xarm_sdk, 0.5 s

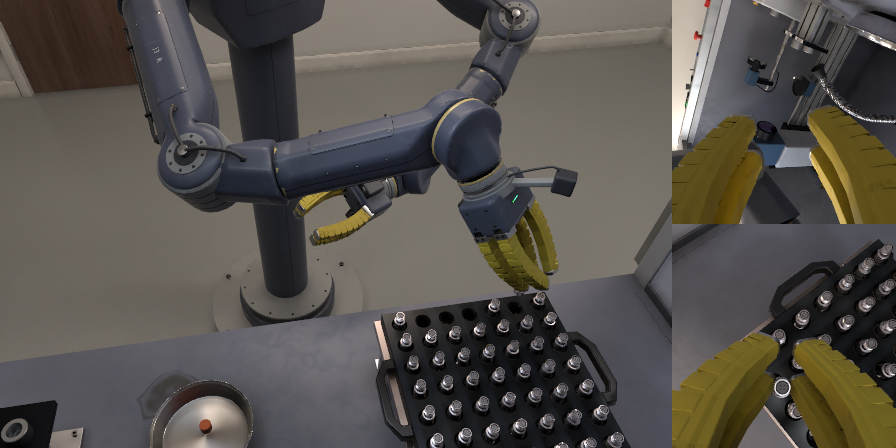R 816 -129 236, 63 14 -76, 22 -98 0, 9. L 455 -243 148, -10 -100 -1, 87 -8 -48, 36. Camera 971 -640 806, -52 47 -71, 67 74 0
right.set_servo_cartesian([815.5, -129.0, 235.7, 179.6, -40.1, 12.9])
right.set_gripper_position(71)
left.set_servo_cartesian([455.4, -243.3, 148.4, -91.4, 61.2, 173.2])
left.set_gripper_position(277)

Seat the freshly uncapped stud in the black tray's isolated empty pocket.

right.set_servo_cartesian([816.8, -125.8, 214.8, 179.7, -40.3, 12.9])
right.set_gripper_position(55)
left.set_servo_cartesian([455.3, -243.5, 148.5, -91.4, 61.2, 173.2])
left.set_gripper_position(269)
